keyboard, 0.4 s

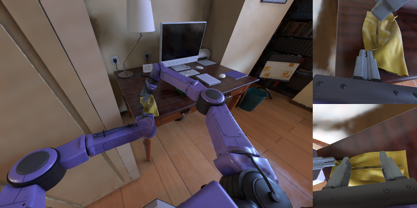R -89 425 573, -49 86 -12, -24 -1 97, 62. L -80 485 467, -18 48 86, 98 0 20, 2. Camera 506, 0 65 76, 100 0 0

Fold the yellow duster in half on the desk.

R> d23 r11 w25 e14 j5 x16 L> x2
